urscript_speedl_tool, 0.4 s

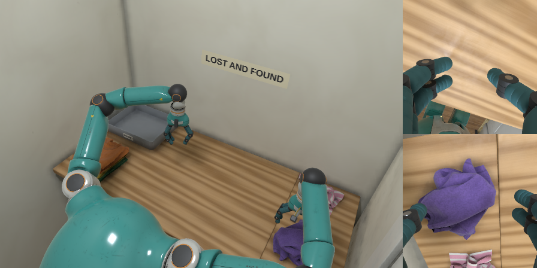R 357 914 640, -1 100 0, -82 -1 58, 99, tips 0 -59 146, 12 57 147, -12 57 147. L -65 864 1022, 1 100 0, 99 -1 -16, 40, tips 0 29 146, 12 -28 147, -12 -28 147. Base. Camera 1885, 2 63 78, 100 -4 0

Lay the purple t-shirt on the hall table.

speedl(in_tool([0.002, -0.050, 0.008, 0.00, 0.00, 0.00]), a=5) # right
rq_move(32) # right
set_thumb([0.000, -0.009, 0.002]) # right
set_index([0.000, 0.009, 0.002]) # right
set_middle([0.000, 0.008, 0.002]) # right
speedl(in_tool([0.000, 0.000, 0.000, 0.00, 0.00, 0.00]), a=5) # left
rq_move(175) # left
set_thumb([0.000, 0.000, 0.000]) # left
set_index([0.000, 0.000, 0.000]) # left
set_middle([0.000, 0.000, 0.000]) # left
set_base([0.000, 0.000, 0.000])
